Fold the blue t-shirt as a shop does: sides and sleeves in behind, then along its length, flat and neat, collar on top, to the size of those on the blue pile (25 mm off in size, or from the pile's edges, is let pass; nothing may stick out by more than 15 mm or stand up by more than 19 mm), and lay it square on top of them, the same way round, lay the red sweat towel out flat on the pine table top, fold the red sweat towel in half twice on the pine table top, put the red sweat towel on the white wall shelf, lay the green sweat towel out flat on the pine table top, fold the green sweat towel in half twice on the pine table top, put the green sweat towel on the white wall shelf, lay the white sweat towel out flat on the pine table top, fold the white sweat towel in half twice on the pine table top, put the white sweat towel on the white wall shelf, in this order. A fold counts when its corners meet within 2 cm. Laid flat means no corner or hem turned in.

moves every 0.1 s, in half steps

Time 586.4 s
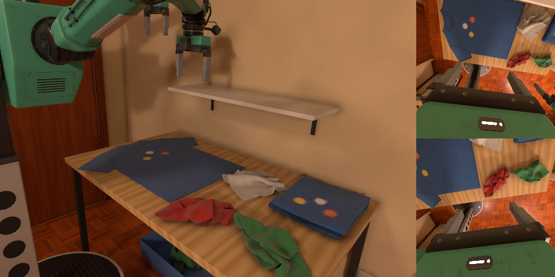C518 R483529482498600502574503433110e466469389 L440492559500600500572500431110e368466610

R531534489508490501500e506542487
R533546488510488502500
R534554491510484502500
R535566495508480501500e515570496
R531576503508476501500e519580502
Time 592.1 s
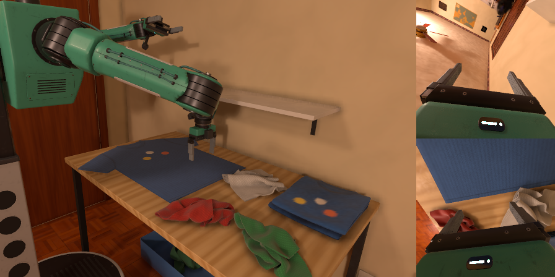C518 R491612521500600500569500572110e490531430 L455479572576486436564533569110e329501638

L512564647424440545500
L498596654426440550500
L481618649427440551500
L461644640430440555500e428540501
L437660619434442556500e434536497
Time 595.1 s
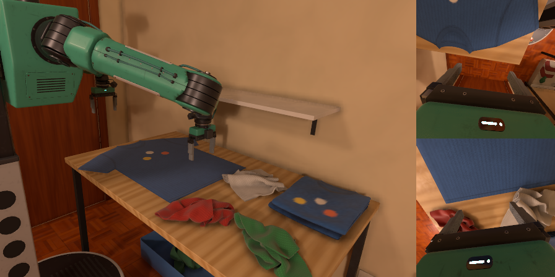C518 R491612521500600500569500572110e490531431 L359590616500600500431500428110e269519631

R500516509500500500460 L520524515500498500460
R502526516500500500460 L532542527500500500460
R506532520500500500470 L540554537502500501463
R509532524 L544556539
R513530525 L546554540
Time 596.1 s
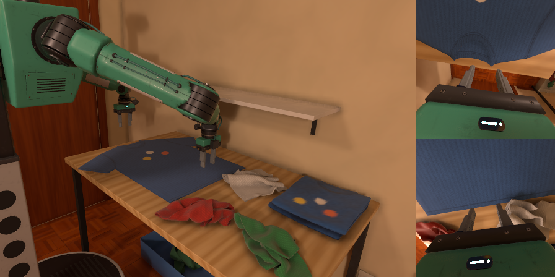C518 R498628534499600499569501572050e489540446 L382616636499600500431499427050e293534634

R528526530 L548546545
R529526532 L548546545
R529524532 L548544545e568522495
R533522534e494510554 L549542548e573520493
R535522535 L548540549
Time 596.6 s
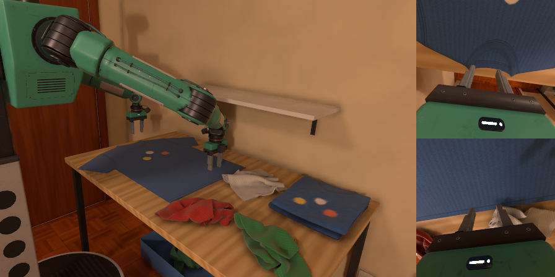C518 R507636543499600499569501572050e487544458 L396629649499600500431499427050e310541633

R542520538 L550540550
R547520538 L551538548
R555518539 L552536551
R555518539 L552534551
R547512533 L541526540
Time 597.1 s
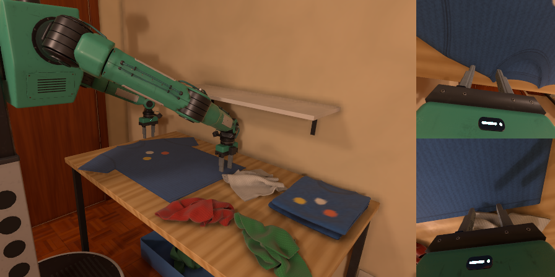C518 R521642554499600499569501572050e483548477 L410640663499600499431499427050e333547626

R533506523 L529518528
R517500512 L513506515
hold
hold
hold
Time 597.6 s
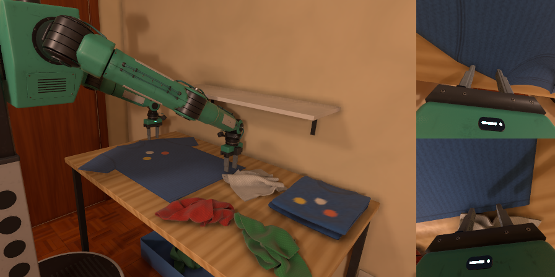C518 R526643558500600500569501572050e480548486 L414643667500600500431500427050e342549622

hold
hold
hold
hold
L495496498
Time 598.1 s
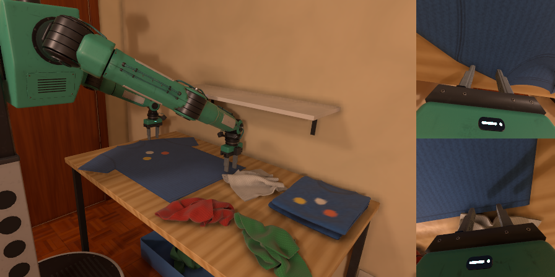C518 R526643558500600500569500572050e480549486 L414643667500600500431500427050e342549622

hold
L496498498
hold
R499498497 L499498497
R499500497 L499500497
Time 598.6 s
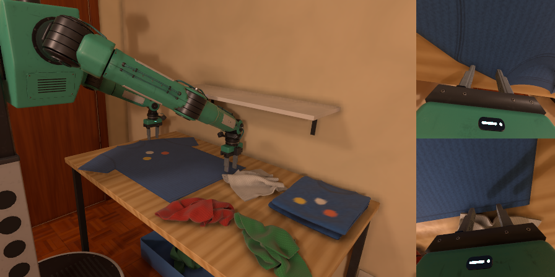C518 R526643557500600500569500572050e480549486 L414643667500600500431500427050e342549622

R497504497 L497504497
R497508497 L497508497
R499510497 L497510497
R499508497 L499510497
R499506497 L499508497
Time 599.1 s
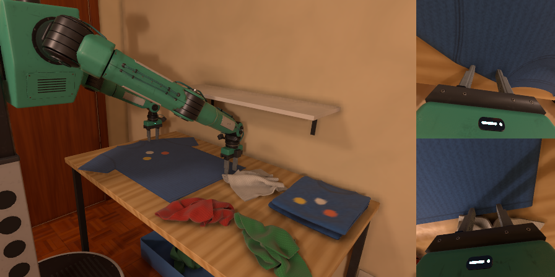C518 R526646557500600500569501572050e478550487 L414646667500600500431500427050e344550620

R499504497 L497508497500502500500
R498502499
R498500499
hold
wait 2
R498502499 L495506498
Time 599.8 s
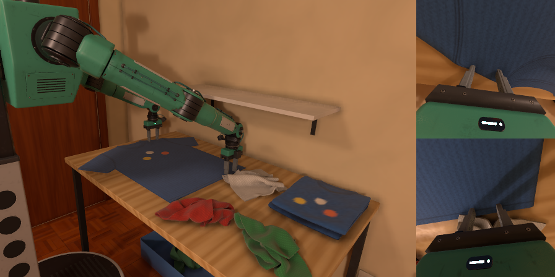C518 R526647557500600500569500572050e477550489 L414646667500600500431500428050e344550620

R498504499 L495504498
hold
L497502497
hold
hold
R496502498500500500492 L497502497500500500492
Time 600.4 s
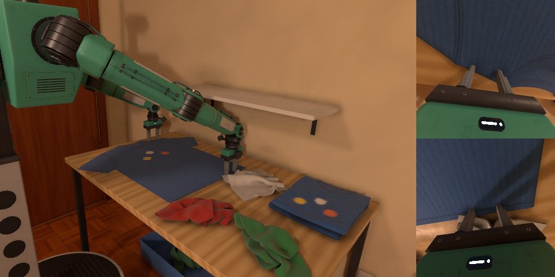C518 R526648557500600500569500572050e477551489 L414646667500600500431500428050e344550620

hold
hold
R499502497500500500492 L495502498500500500492
hold
R497502497500500500492 L496502498500500500492
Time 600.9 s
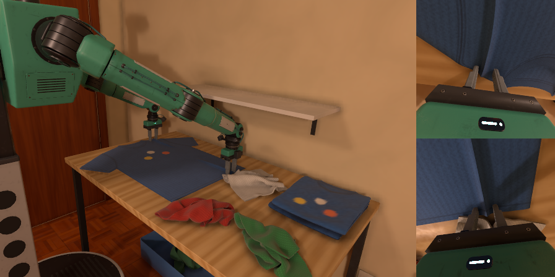C518 R526648557500600500569500573027e477551490 L414646667500600500431500428026e344550620

hold
R497502497500500500492 L496502498502500501492
hold
R497502497500500500492 L496502498500500500492
hold
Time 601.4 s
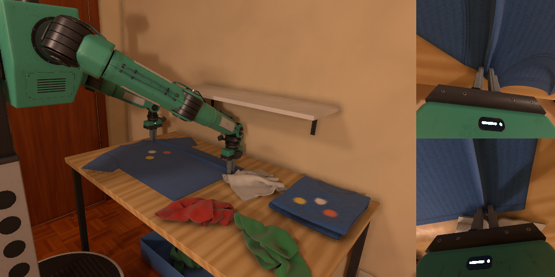C518 R526648557500600500569500573012e477551490 L414646667500600500431500428011e344550620

R497502497500502500495 L496504498500500500496
hold
R497502497500500500497 L495502498502500501497
hold
hold
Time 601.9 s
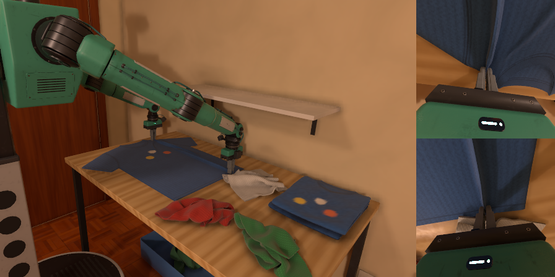C518 R526648557500600500569500572004e477551489 L414646667500600500431500428003e344550620

hold
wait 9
R494492493503500497500 L491494496503500499500
R488482488504500495500 L484484491503500497500e464488522
R482470481508500492500e531484435 L478470486508500492500
R477458479510500491500 L473456482508500491500
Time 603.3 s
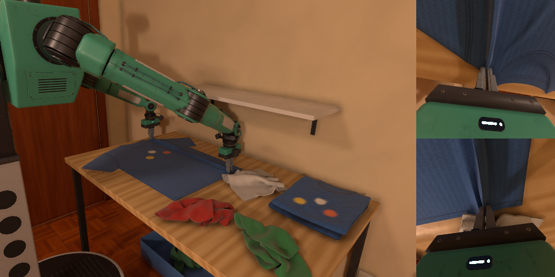C518 R524643555505600504569494572004e482549479 L411642665504600505431506428003e334548625

R475454476511500490500 L471454481509500489500
R475456478511500490500 L472456479511500490500
R477458479513500490500 L474458480511500490500
R477458479513500490500 L476456481511500490500
R475460478511500490500 L474456480509500489500
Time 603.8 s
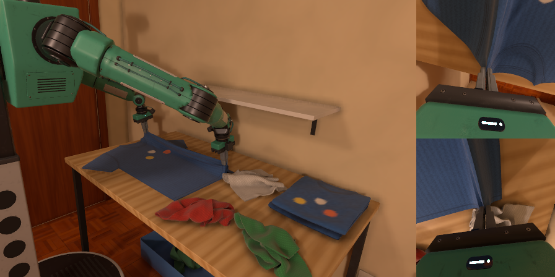C518 R517632549514598515568479571004e488543458 L404630660514598515432520429003e313541632

R474458480511500490500 L472458479509500489500
R473458477511500490500 L471458476511500490500
R475458478511500490500 L473460477511500490500
R479466482508500492500 L478468481508500491500
R483476488507498494500 L484478487507500494500
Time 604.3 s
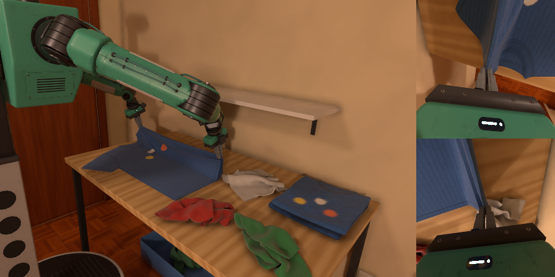C518 R511621544523594524565467568004e489539444 L398620654523594524435533432003e298537634

R490490493 L492488492503500497500
hold
hold
hold
hold
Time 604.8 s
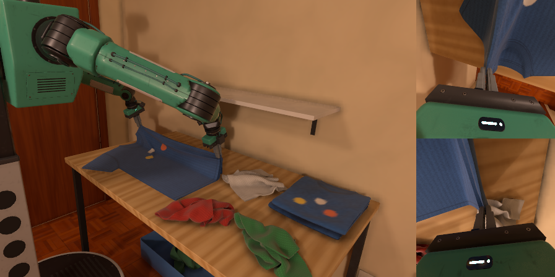C518 R510621544523594525565466568004e489538442 L397619654523594524435534432003e296536634

hold
R501498498
R502498496
L498498499
hold
R498498499
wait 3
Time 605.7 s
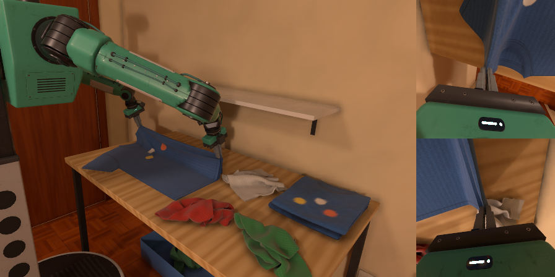C518 R511621544523594525565466568004e489538442 L397619654523594524435534432003e296536634

R498494499 L498494499
R496478498502500496500 L496478498503500497500
R495458496505502493500 L495458498507500494500
R492432494510502491500e507472475 L491434496508500491500
R489414495511500490500 L489414495511500490500
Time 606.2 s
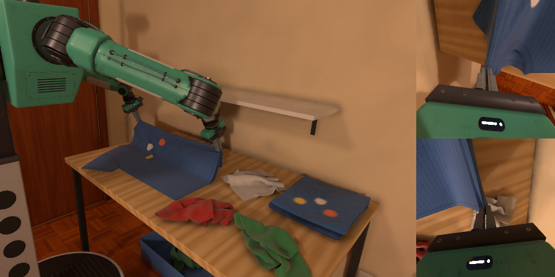C518 R510610543528591529563459566004e490535438 L396608654528591529437541434003e292533634

R489406495511498490500 L489406495511500490500e467462505
R491406496511500490500 L491408496511500490500e470462504
R493406497512500488500 L494408499512500488500
R492406499512500488500 L494406499512500488500
R492406499512500488500 L494406499511500490500
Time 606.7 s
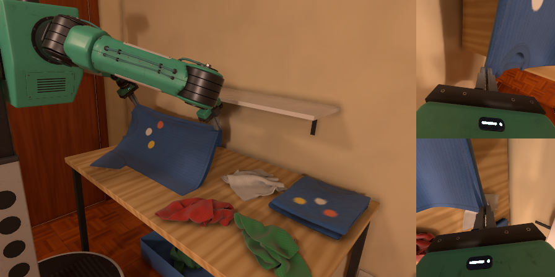C518 R508585543537584539558446561004e491526429 L394583653537584539442554439003e282524635

R496406500512500488500 L496404500514500489500
R497406501511500490500 L497408501511498490500
R497406501511500490500 L498404504511498490500
R499404502511500490500 L498404504511500490500
R499406502510500491500e503470493 L498406504511500490500e488470502
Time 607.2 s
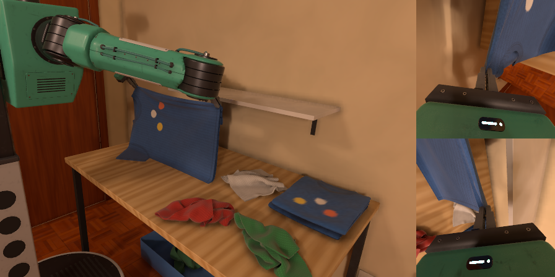C518 R507559543545576547552435555004e491519424 L393557654545576547448565445003e276517634

R499402502510500491500 L499404502510500491500e490468502
R497404501510500491500 L499406502510500491500
R499404502511500490500 L501404503508500491500
R499404502509500489500 L500404504508500491500
R497406501508500491500 L498406504510500491500
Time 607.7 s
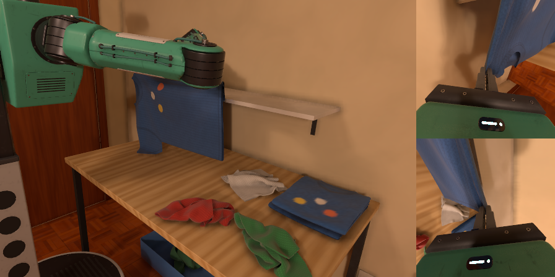C518 R507534544551567553546426549004e491512423 L394532655551567553453574451003e274509635

R497408501510500491500 L499406502510500491500
R500424500508500492500 L497424501508500492500
R499444497505500493500 L497444501507500494500
R498470499 L500470500
hold
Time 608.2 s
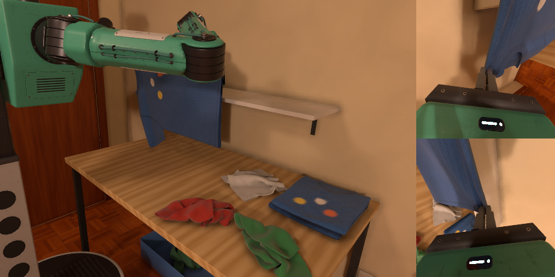C518 R507519545554562557543422545004e492508424 L394517655554562557457578455003e274505635

hold
hold
hold
hold
hold
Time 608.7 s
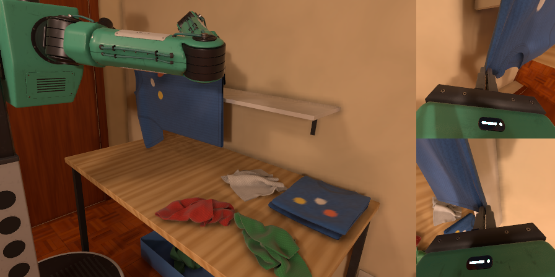C518 R507519545554562557543422545004e492508424 L394517655554562557457578455003e274505635

hold
hold
hold
hold
hold
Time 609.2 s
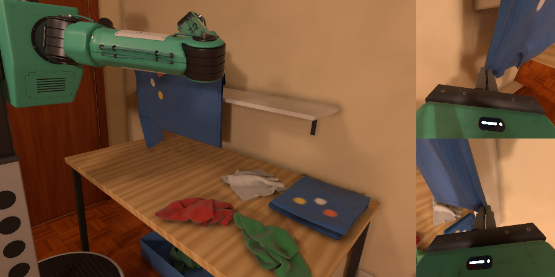C518 R507519545554562557543422545004e492508424 L394517655554562557457578455003e274505635

hold
hold
hold
hold
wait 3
R502490501 L500490500
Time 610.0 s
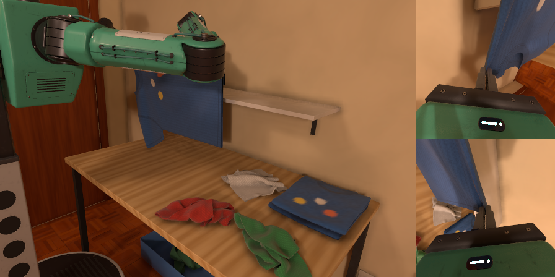C518 R507519545554562557543422545004e492508424 L394517655554562557457578455003e274505635

R505484504 L503484503
R508478508 L507478509e513490506
R510474511e505490518 L510474513e518488508
R512478512 L513478515e521490507
R514486513 L513486515e519494506
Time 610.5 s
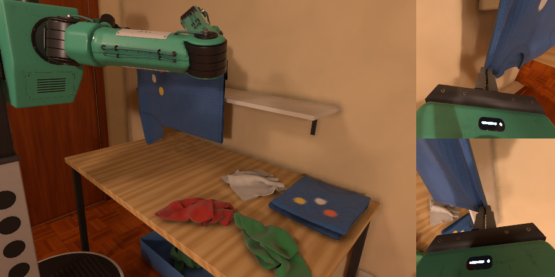C518 R510514548554562557543422545004e493506427 L396512658554562557457578455003e277503636

R515494515 L513494515e517502505
R516496518499500502500 L515496515500500500500
R516498518 L516498518497500501500
R518498519 L517498521
R520498520500502500500 L519496521
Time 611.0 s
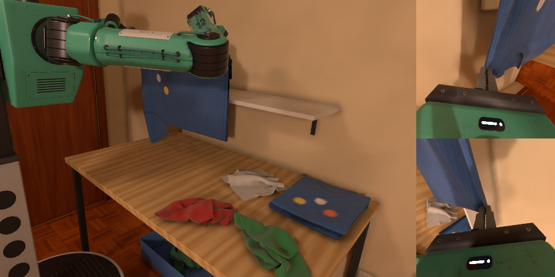C518 R515514553553563556543423546004e495507433 L401512663554563555456577454003e282503637

R520498520499502502500 L520498520499500502500
R517496516 L517498516
R510496511 L510498511
R505496504500500500500 L502496505
L498496499
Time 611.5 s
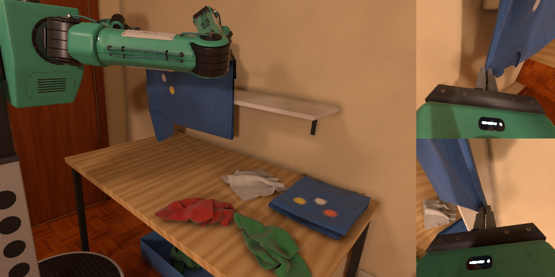C518 R520514557553564555545424546004e495507438 L406512668553564555455576454003e287503638

hold
R497498497
hold
hold
R499498497
